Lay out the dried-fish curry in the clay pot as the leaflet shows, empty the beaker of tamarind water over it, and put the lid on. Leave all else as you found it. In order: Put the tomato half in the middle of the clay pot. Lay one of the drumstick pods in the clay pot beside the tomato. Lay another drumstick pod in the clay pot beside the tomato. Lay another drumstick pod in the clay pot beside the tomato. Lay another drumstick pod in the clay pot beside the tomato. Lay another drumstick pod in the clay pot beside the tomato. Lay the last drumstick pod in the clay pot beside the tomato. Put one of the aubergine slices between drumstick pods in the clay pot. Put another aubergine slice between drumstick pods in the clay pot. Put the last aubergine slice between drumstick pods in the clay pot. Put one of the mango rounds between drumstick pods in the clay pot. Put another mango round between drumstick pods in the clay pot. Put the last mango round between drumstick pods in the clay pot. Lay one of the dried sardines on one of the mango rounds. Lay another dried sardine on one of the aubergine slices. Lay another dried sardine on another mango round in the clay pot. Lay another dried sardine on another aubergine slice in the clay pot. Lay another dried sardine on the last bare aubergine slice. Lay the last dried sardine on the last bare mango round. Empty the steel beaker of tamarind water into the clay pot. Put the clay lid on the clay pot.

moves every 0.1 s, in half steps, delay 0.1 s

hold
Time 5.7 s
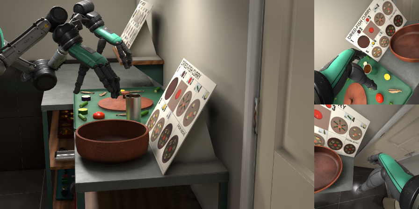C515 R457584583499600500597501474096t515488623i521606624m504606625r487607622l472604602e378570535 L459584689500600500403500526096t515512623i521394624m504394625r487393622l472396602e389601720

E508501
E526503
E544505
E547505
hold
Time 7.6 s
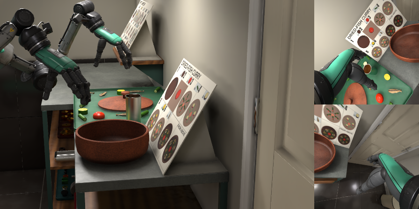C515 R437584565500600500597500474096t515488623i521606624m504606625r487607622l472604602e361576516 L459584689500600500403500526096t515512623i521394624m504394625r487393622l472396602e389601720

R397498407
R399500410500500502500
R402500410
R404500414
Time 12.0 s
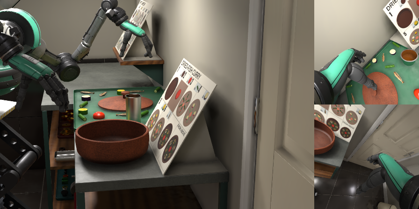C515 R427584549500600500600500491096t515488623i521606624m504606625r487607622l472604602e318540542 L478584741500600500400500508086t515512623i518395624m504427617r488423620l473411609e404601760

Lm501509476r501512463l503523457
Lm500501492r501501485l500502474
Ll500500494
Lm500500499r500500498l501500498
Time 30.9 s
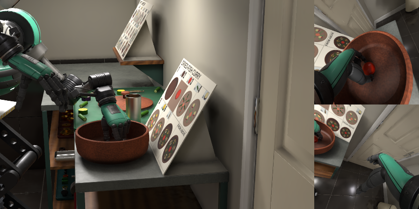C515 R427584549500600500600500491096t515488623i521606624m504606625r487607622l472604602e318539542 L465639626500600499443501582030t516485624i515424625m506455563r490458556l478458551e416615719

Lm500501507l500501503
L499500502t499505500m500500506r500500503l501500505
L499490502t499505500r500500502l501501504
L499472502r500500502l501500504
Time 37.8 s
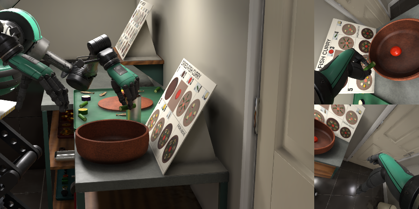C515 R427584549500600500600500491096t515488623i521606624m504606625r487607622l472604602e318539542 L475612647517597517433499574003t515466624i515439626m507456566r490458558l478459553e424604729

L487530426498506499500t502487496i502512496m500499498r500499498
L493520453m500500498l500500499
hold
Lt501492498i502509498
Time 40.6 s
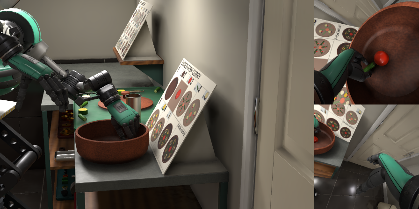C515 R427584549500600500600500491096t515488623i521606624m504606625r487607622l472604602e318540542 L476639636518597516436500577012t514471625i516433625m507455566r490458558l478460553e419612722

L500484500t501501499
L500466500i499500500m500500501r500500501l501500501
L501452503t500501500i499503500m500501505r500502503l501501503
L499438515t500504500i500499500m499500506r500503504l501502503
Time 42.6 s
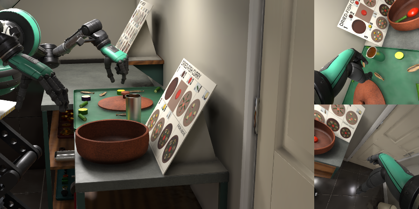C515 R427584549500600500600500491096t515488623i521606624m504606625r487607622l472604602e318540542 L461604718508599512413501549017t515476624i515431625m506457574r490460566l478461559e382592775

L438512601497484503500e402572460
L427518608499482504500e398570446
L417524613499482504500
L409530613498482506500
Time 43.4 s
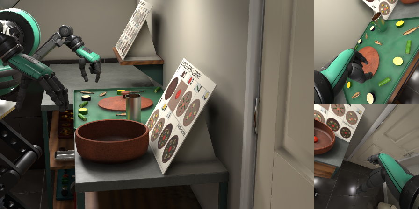C515 R427584549500600500600500491096t515488623i521606624m504606625r487607622l472604602e318540542 L429614759504600508404501529017t515476624i515431625m506457574r490460566l478461559e342615752

L456558548499492504500
L477546524
hold
hold
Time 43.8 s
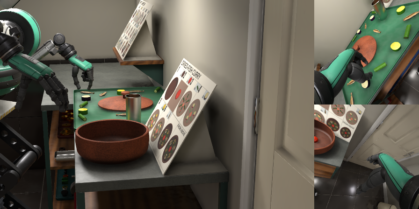C515 R427584549500600500600500491096t515488623i521606624m504606625r487607622l472604602e318540542 L421624768502600507403500525017t515476624i515431625m506457574r490460566l478461559e333617742

L500500500
hold
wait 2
L501516492
L502532482
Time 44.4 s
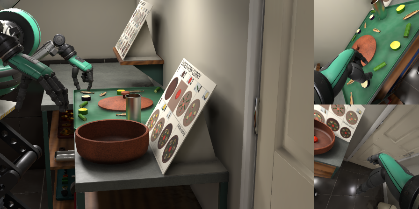C515 R427584549500600500600500491096t515488623i521606624m504606625r487607622l472604602e318540542 L421624768501600507403500525017t515476624i515431625m506457574r490460566l478461559e332617740

L502546475
L502552475499500497500e473498468
L499552483e464484481
L499544491t500498500i500502500e465474498
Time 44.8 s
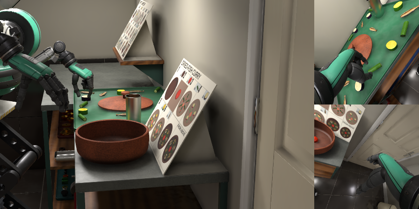C515 R427584549500600500600500491096t515488623i521606624m504606625r487607622l472604602e318540542 L421632764502600507403500525017t515476624i515431625m506457574r490460566l478461559e329618736

L499532497t500496500i500504500e475474506
L500524500i500505500e484482505
L500514500t500496500i500505500
Lt500497500i500505500
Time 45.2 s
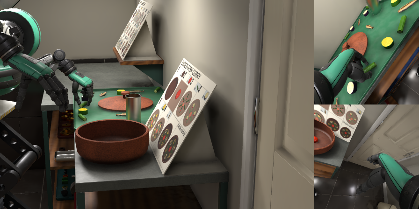C515 R427584549500600500600500491096t515488623i521606624m504606625r487607622l472604602e318540542 L421640763502600506403500525013t515473624i515434625m506457574r490460566l478461559e323613736

Lt500496500i500505500
Li501506500
Lt500497500i501507499
Lt500497500i501508499
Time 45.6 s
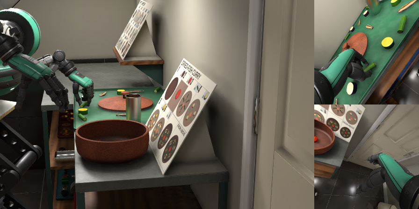C515 R427584549500600500600500491096t515488623i521606624m504606625r487607622l472604602e318540542 L421640763503600507403501525007t515469624i515437626m506457574r490460566l478461559e323613736

Lt500496500i501508499
L497500503t500499500i500504499
L497490503t500495498i501508497m500500498r500500499l501500499
L503474497t501490497i502511496m500500497r500500497l501500497
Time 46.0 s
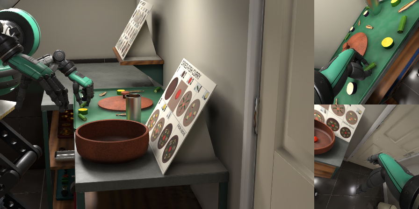C515 R427584549500600500600500491096t515488623i521606624m504606625r487607622l472604602e318540542 L421640763503600507403501525005t515468625i515440626m506457574r490460566l478461559e323613736

L513460487t502488496m500500497
L527450476502502501500t502487496i502510497m500500497r500500497
L542448464501506503500m500500497r500500497l500500498
L557446452500508500500m500500497l500500498
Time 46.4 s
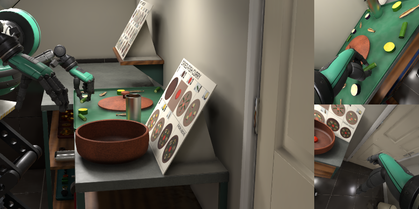C515 R427584549500600500600500491096t515488623i521606624m504606625r487607622l472604602e318540542 L423633761502600507403500525004t515467624i516441625m506457571r490460563l479461556e325613740

L567444440500508500500t501489497i501512496m500500497r500500497l500499498
L579440430500510500500
L587438420500512500500m500500497r500499497l500499498
L591438413498514499500
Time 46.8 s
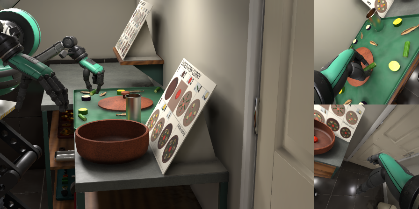C515 R427584549500600500600500491096t515488623i521606624m504606625r487607622l472604602e318540542 L439620747502600507405500532004t515467624i516441626m506456567r490460559l479460554e346611759

L591440406498516499500i502511496m500500497l500499498
L584444402498516499500m500499498r500499498
L574452401499516497500
L562460405499514497500
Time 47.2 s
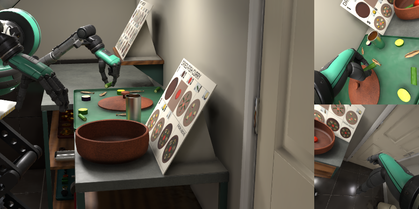C515 R427584550500600500600500491096t515488623i521606624m504606625r487607622l472604602e318540542 L455609730502600507409499541004t515467624i516441625m506456564r490459557l478459552e367602771

L549468413498512499500m500499499r499498499
L541474417496512499500e591472489
L538478414497512497500e594518460
L535480402497514497500e599538439
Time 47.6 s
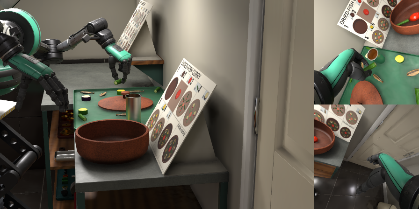C515 R427584549500600500600500491096t515488623i521606624m504606625r487607622l472604602e318539542 L466603713502600507412499548004t515467624i516441625m507455563r490457556l478459551e388588775

L531484390499514497500
L525488377499516497500
L514496365499518497500
L502506359498518499500
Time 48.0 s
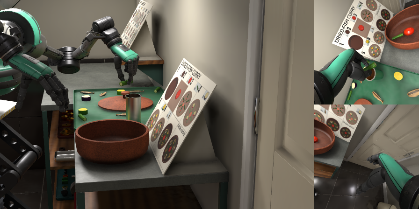C515 R427584550500600500600500491096t515488623i521606624m504606625r487607622l472604602e318540542 L472600691504600506417500556005t515467624i516441625m507454563r490457556l478459551e409595761

L488514356498518499500
L476524359498516499500
L467530362499516497500
L459536366499516497500
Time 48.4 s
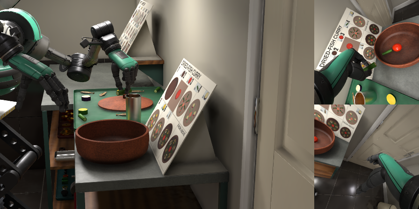C515 R427584549500600500600500491096t515488623i521606624m504606625r487607622l472604602e318540542 L470603659504600505426499567005t515467624i516441625m507454563r490457556l478459551e424600737

L452542367498514499500
L450544375498512499500
L448544385498512499500
L453540402498510499500
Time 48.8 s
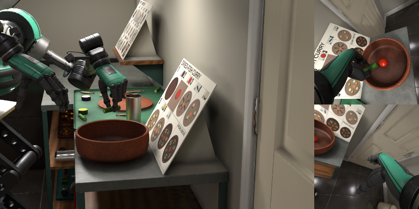C515 R427584549500600500600500491096t515488623i521606624m504606625r487607622l472604602e318540542 L462611635505600505432499573005t515467624i516441625m507454563r490457556l478459551e427602723

L463532424
L474520451498504499500
L489510477
hold
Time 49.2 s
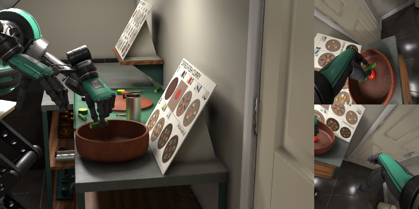C515 R427584549500600500600500491096t515488623i521606624m504606625r487607622l472604602e318540542 L455617619506600505436500576005t515467624i516441625m507454563r490457556l478459551e426605711

hold
hold
hold
L496520499t502488497i501510497
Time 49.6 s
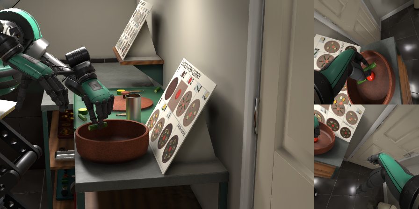C515 R427584549500600500600500491096t515488623i521606624m504606625r487607622l472604602e318540542 L455618618506600505436500577005t515467624i516441625m507454563r490457556l478459551e426605711

L495544496
L493564496
L496568494
L495564496
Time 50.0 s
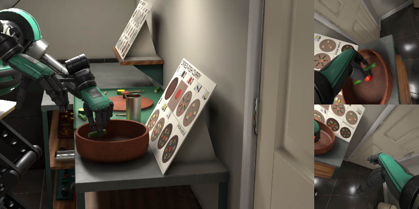C515 R427584549500600500600500491096t515488623i521606624m504606625r487607622l472604602e318540542 L454625618506600505436500577004t516466624i516440626m507454563r490457556l478459551e424608712

L497554497
L498540499
L500528500t501492497i501509497
L499518502499500502500t500497499i500503499
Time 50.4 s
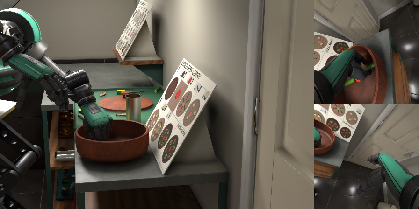C515 R427584549500600500600500491096t515488623i521606624m504606625r487607622l472604602e318540542 L453637617506600505436500577004t516466624i516440626m507454563r490457556l478459551e420611714

L500510500t500501500i500499500
Lt500501500
L500502500t500501500i499497500
Lt500502500i499497500
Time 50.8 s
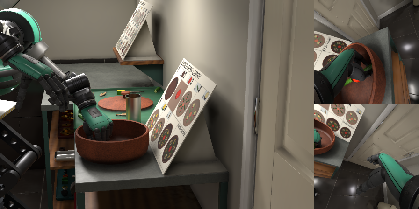C515 R427584549500600500600500491096t515488623i521606624m504606625r487607622l472604602e318540542 L453639617505600504436500577007t515469624i516440626m507454563r490457556l478459551e420612714

Lt500504500i499493500m500500502r500501501l500501501
Lt500505500i499492500m500499504r500501502l500501504
Lm500501505r500502506l500501503
L500496500t500503500i500495500m500502507r500501504l501502503
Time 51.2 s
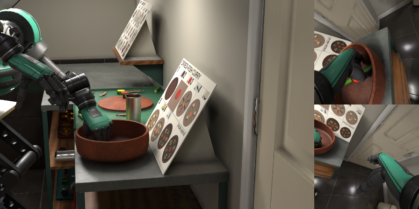C515 R427584549500600500600500491096t515488623i521606624m504606625r487607622l472604602e318540542 L453639617505600504436500577012t515472624i515436625m507454565r490458557l478459553e420612714

L500484500t500502500r500501506l501502503
L500468500t500499500i500499500m500501506r500501506l501501505
L499452502t500495499i500504499m500500503r500501504e516482497
L496440511500506500500t500498500i500501500r500500502e520478505
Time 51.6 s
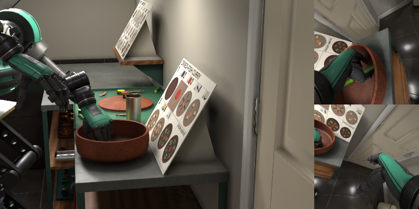C515 R427584549500600500600500491096t515488623i521606624m504606625r487607622l472604602e318540542 L453636617505600504436500577016t515474624i515431625m507457572r490460564l479462558e420612714

L494430525501516498500t500499500i500501500e521476520
L489434551501528498500t500496499i500504499m500500499r500500499l500499499
L482440578500542500500t500497500i500503500m499500501r500500501l501500500
L475452604502554501500i500503501r500500501
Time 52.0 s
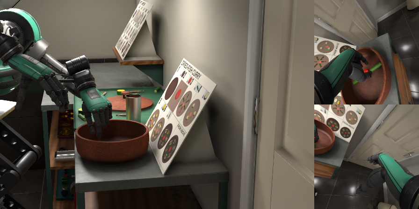C515 R427584549500600501600500491096t515488623i521606624m504606625r487607622l472604602e318540542 L452623622507600504444501583012t515471624i515433625m507456574r490460566l479461559e424607718

L470464619502564501500t500499501m500500501
L468476624502570501500t500498500i500504500
L469484622502574501500t500497501i501506500r500500499
L472490619500574500500t500496500i501506500
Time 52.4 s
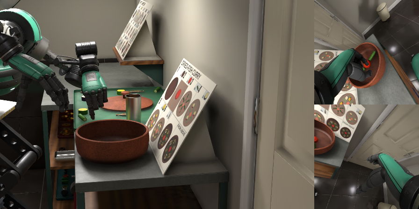C515 R427584549500600500600500491096t515488623i521606624m504606625r487607622l472604602e318540542 L446615644509600501483500598007t515468624i515436626m506457574r490460567l479461560e420602741

L473496617499574502500t500496500i501505500
L471502617501574503500i500503499
L473506617501574503500t500494498i500507498m500500498r500500499l500500499
L471510621499574502500t499500500i500501500m499500500r500500501l499500500
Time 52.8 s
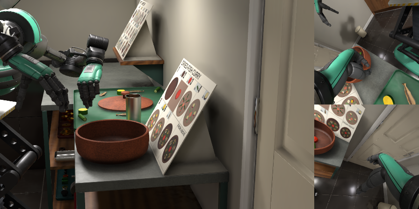C515 R427584549500600500600500491096t515488623i521606624m504606625r487607622l472604602e318540542 L440614668510599497533500594000t515464624i516443625m507457574r490460566l479461560e410596759

L471514628499574502500t500497499i501503499m500500499r500500499l500500499
L471520628500570500500t501494498i501506498m500500497r500500497l500499498
L471522623502562501500t500501500i500499500m500500501r500499500l501500500
L474522607501550503500t500498500i500501500m500500501r500500501
